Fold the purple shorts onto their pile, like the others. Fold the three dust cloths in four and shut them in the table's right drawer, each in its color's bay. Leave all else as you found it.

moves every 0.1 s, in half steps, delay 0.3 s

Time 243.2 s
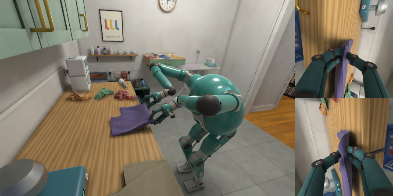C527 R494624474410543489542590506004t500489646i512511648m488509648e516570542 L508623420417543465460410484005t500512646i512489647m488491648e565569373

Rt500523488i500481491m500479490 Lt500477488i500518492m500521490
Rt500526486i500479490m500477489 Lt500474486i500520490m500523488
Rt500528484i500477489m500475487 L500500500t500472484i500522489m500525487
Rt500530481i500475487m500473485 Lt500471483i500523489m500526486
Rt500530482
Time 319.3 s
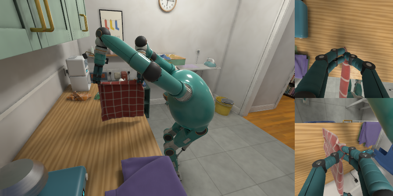C527 R490566438500587452529454416000t500491646i512502647m488502647e507546532 L431563423477596487473506596000t500509646i512495648m488496646e505544407

R495520515 L495520513506502501500
R495522517504500501500 L495524515508502500500
R494526519506500501500 L494526519508502500500
R494526523508500500500 L494526521
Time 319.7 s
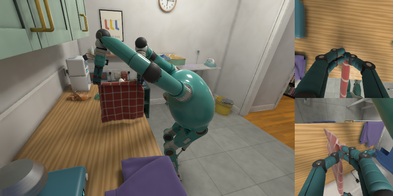C527 R489569440500588453529455415000t500491646i512502647m488502647e506546535 L431565425476597489473504596000t500509646i512495648m488496646e505545406

R493528525510502500500 L493528525502500498500
R493530527510502500500 L492530529
R492530529513500498500 L490530531500500498500
R492532531513500498500 L490530533500500498500
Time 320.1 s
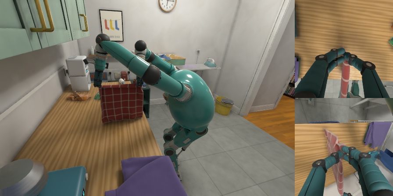C527 R488574444499590457529459414000t500491646i512502647m488502647e503547538 L429571429476597494475500597000t500509646i512495648m488496646e504548405

R492532533512502500500 L492534533501500496500
R489534535514502501500 L491534535
R489534535514502501500e493502515 L489534535500500498500e487502514
R492534533512502500500e492502519 L490534533501500496500
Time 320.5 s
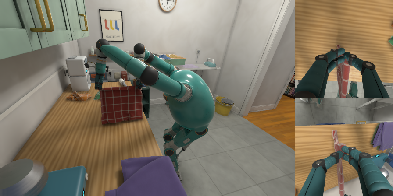C527 R486581451499594465528466410000t500491646i512502647m488502647e501549541 L428577435478597494474500597000t500509646i512495648m488496646e501549407

R494532533510500502500e491504525 L492534533503500494500
R492534533510500502500 L490536533
R492534531510502502500 L490536533501500496500
R492532529510502502500 L492532533501500494500
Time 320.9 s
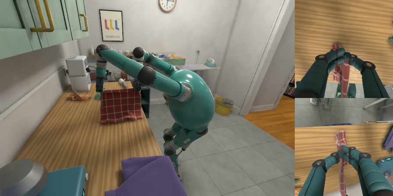C527 R484589459498596474526475407000t500491646i512502647m488502647e499550545 L426585443481598495474500597000t500509646i512495648m488496646e498550410

R492530529510500502500 L492532531
R491528527510500502500 L492530529503500496500
R493528525510500500500 L493528527
R493526525510500500500 L493526525501500496500
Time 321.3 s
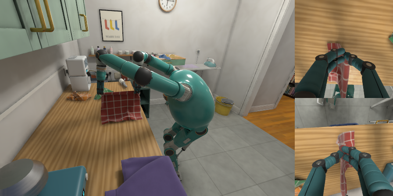C527 R483596466497598481526482405000t500491646i512502647m488502647e496552550 L424593450485599496474500597000t500509646i512495648m488496646e494553414

R494526523511500498500 L494524521
R494522519511502498500 L494522519500500498500
R495520517508502500500 L497520518500500498500
R497516516506500499500 L497516518
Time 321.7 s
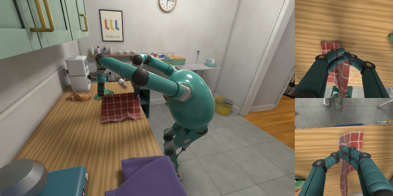C527 R481602472496599488526490404000t500491646i512502647m488502647e495554552 L422599456487599497474500597000t500509646i512495648m488496646e491555417

R498514512506500499500 L495514513502500498500
R497508506i500483491 L497508507
hold
hold
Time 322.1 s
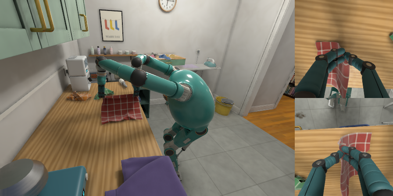C527 R480607476497600494526495403000t500491646i512502647m488502647e494556553 L421604461489599497474500597000t500509646i512495648m488496646e488556420

hold
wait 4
R503488494496500499500e504490499 L501488492
R505476485494500499500e507486493 L505478483498500502500
R506468479492500499500e508486491 L509468475497500504500
